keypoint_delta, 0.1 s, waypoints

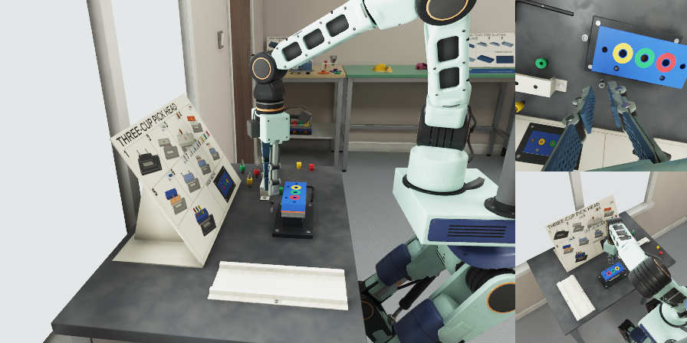R 24 386 860, 1 100 0, 32 0 -95, 22. Camera 1314, -1 38 93, 100 2 0

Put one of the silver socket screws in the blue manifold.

R498526499501501500501501500
